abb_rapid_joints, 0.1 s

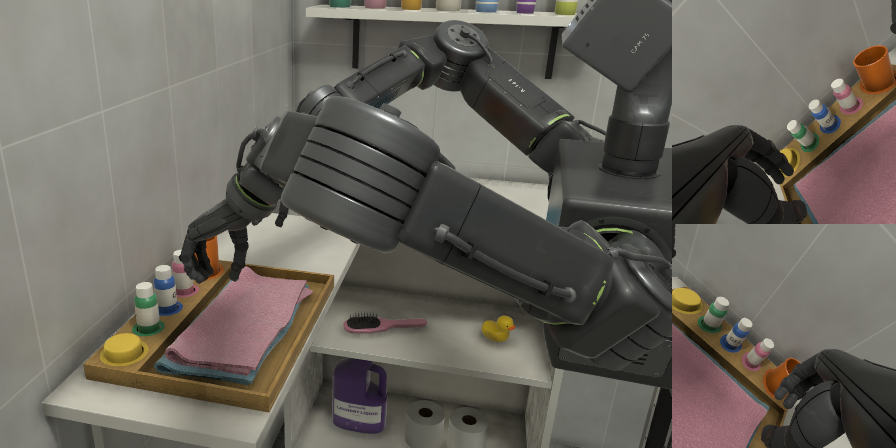R joints 126 28 -119 104 81 -59 75, 559 -69 155, 1 0 -100, 100 6 1, 25, tips 12 20 104, 18 58 105, 3 58 105, -11 59 102, -23 60 92. L joints 129 35 -122 109 79 -63 80, 546 120 155, 0 0 -100, -100 -6 0, 25, tips 12 -20 105, 18 -58 105, 4 -59 105, -11 -58 102, -23 -60 92. Torso joints 643. Base. Camera 181 783 538, 27 -88 -39, -95 -30 2
T_ROB_R: MoveAbsJ [125.7,28.0,-118.8,103.5,81.1,-59.5,75.3], vmax, fine, tool0;
T_ROB_R: g_MoveTo 25.5;
T_ROB_R: Set_thumb [12.3,20.1,104.2];
T_ROB_R: Set_index [17.7,58.3,105.0];
T_ROB_R: Set_middle [3.4,58.0,105.4];
T_ROB_R: Set_ring [-10.6,58.7,102.0];
T_ROB_R: Set_little [-23.2,60.4,91.6];
T_ROB_L: MoveAbsJ [128.7,34.8,-121.6,109.3,79.5,-62.6,80.1], vmax, fine, tool0;
T_ROB_L: g_MoveTo 25.4;
T_ROB_L: Set_thumb [12.4,-20.4,104.6];
T_ROB_L: Set_index [17.7,-58.2,105.3];
T_ROB_L: Set_middle [3.6,-58.6,105.4];
T_ROB_L: Set_ring [-10.8,-58.4,102.5];
T_ROB_L: Set_little [-23.2,-60.4,91.6];
Set_torso [642.9];
Set_base [0.0,0.0,0.0];

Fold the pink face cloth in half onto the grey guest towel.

T_ROB_R: MoveAbsJ [132.1,31.9,-116.8,113.6,84.4,-64.1,78.9], vmax, fine, tool0;
T_ROB_R: g_MoveTo 25.6;
T_ROB_R: Set_thumb [12.0,19.5,104.1];
T_ROB_R: Set_index [17.8,58.4,104.7];
T_ROB_R: Set_middle [3.4,58.1,105.5];
T_ROB_R: Set_ring [-11.0,58.6,101.7];
T_ROB_R: Set_little [-23.1,60.5,91.5];
T_ROB_L: MoveAbsJ [135.1,38.0,-119.4,118.7,83.5,-67.7,83.4], vmax, fine, tool0;
T_ROB_L: g_MoveTo 25.5;
T_ROB_L: Set_thumb [12.7,-19.8,105.2];
T_ROB_L: Set_index [17.8,-58.0,105.3];
T_ROB_L: Set_little [-23.1,-60.5,91.6];
Set_base [-0.1,0.0,0.0];
